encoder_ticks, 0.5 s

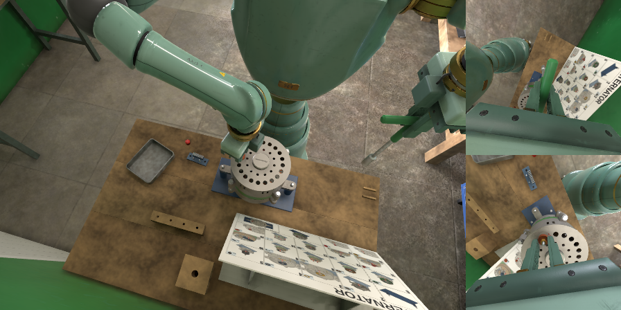R joints 105 24 -112 111 -113 84 -12, 401 -74 971, 0 -1 -100, -96 28 0, 18. L joints 109 54 -76 124 160 -132 -134, 359 219 1171, 0 -1 -100, 97 23 0, 14. Torso joints 359. Base. Camera 675 -20 1574, -40 -11 -91, -28 96 0
3244,2316,778,3313,768,3001,1907,18,3291,2661,1179,3461,3863,540,521,14,359,0,0,2048

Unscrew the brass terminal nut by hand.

3175,2340,855,3315,690,3083,2581,18,3292,2661,1178,3461,3864,540,522,0,359,0,0,2048
